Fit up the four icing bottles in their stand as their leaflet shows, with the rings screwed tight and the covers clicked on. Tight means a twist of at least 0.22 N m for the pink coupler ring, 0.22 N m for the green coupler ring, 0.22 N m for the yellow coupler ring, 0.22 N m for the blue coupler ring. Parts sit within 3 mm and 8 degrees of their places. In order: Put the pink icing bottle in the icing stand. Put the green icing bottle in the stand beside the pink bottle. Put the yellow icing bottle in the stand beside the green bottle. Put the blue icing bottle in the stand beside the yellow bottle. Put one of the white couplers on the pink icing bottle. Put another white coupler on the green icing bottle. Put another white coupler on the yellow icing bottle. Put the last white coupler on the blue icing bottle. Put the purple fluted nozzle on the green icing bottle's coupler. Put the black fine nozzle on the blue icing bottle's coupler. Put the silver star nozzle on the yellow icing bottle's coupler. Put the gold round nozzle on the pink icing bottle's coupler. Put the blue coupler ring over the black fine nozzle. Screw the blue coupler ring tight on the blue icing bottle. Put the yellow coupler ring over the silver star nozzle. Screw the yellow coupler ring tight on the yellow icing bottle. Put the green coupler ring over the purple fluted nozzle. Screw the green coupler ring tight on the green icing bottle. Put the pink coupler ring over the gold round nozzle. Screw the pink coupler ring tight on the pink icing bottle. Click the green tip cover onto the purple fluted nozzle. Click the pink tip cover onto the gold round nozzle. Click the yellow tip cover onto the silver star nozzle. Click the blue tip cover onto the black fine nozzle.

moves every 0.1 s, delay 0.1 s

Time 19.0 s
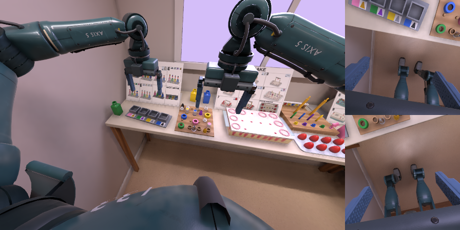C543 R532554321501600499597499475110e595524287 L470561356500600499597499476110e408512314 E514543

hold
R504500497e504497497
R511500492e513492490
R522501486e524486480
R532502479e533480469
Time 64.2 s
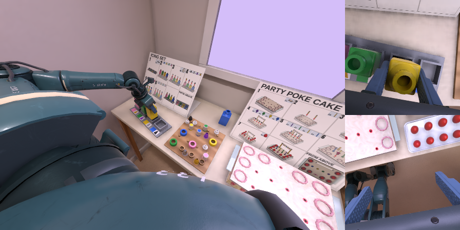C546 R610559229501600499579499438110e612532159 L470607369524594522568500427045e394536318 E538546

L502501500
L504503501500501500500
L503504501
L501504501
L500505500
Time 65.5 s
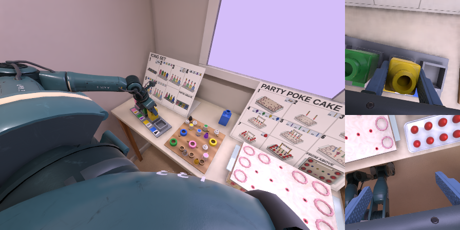C546 R610559229501600499579499438110e612532159 L471613369524594522568500426045e396536320 E538546

L501504500
L500504501
L500504501
L501503500
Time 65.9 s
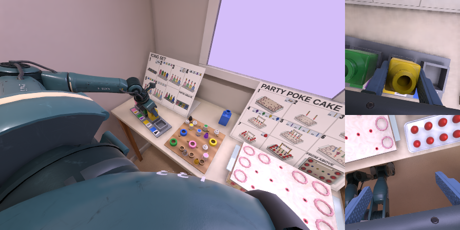C546 R610559229501600499579499438110e612532159 L471615369524595522568500426045e396536321 E538546

L501501500
L500500500
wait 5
L501500501500500500514
L501500501500500500509
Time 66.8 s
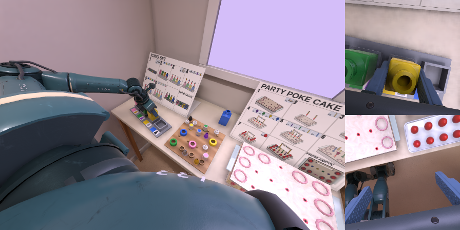C546 R610559229501600499579499438110e612532159 L471615369524594522568500426045e396536321 E538546

hold
hold
hold
hold
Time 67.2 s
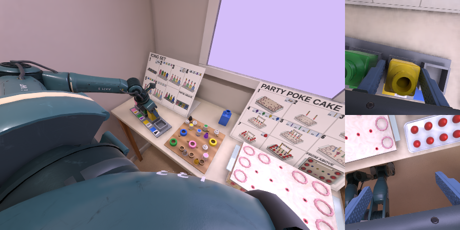C546 R610559229501600499579499438110e612532159 L471615370524594522568500426058e397536321 E538546

hold
hold
L500496499
L500488499
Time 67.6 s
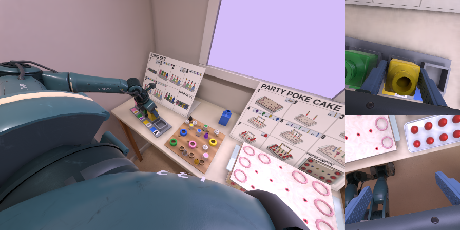C546 R610559229501600499579499438110e612532159 L471615369524594522568500426054e396536321 E538546

L500476500
L502465500
L511463499501500499500
L525469497502498498500
